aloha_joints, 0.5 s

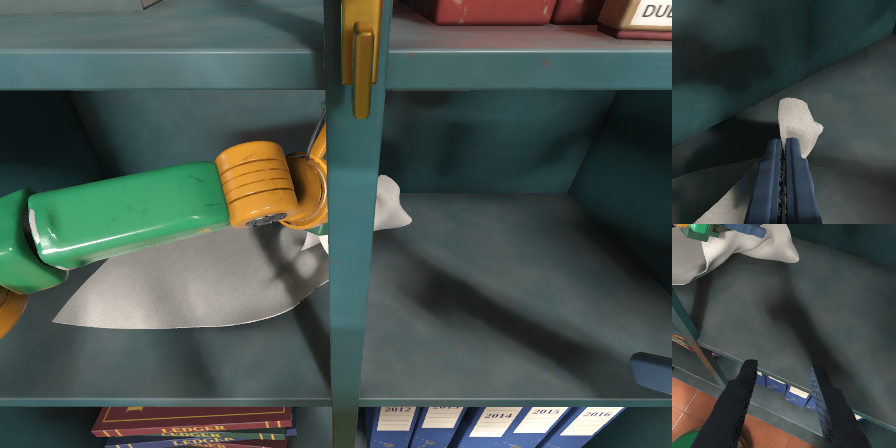R joints 150 84 -65 131 -51 106 45, 248 -210 166, 68 25 -69, 34 -94 -1, 44. L joints 110 22 -93 93 -116 53 54, 523 -39 96, 73 -42 -53, -51 -86 -2, 3. Torso joints 568. Head 0 38. Camera 139 -1 350, 79 0 -61, 0 -100 0
[1.919, 0.378, -1.618, 1.615, -2.016, 0.923, 0.937, 0.03, 2.621, 1.459, -1.133, 2.284, -0.891, 1.851, 0.786, 0.55, 0.568, 0.001, 0.658]

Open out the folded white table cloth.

[1.902, 0.331, -1.615, 1.558, -2.020, 0.903, 0.924, 0.01, 2.620, 1.460, -1.133, 2.283, -0.891, 1.850, 0.785, 0.55, 0.568, 0.002, 0.658]
